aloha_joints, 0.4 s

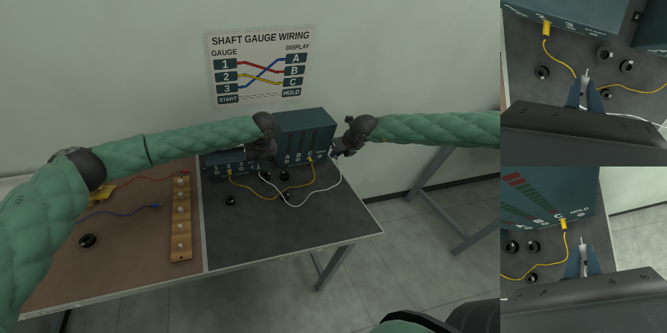R joints 99 75 -122 112 -117 48 -131, 727 -515 144, 43 0 -90, -1 -100 -1, 12. L joints 73 10 -88 92 65 -89 82, 731 -190 144, 14 1 -99, 0 -100 -1, 13. Torso joints 830. Base. Camera 144 -26 742, 69 -16 -70, -22 -98 0
[1.266, 0.180, -1.529, 1.612, 1.126, -1.550, 1.430, 0.11, 1.732, 1.312, -2.136, 1.947, -2.049, 0.842, -2.293, 0.11, 0.830, 0.000, 0.000, 0.000]

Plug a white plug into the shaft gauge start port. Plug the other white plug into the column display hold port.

[1.241, 0.154, -1.556, 1.511, 1.095, -1.480, 1.370, 0.00, 1.666, 1.240, -2.139, 1.852, -2.060, 0.776, -2.281, 0.00, 0.830, 0.000, 0.000, 0.000]
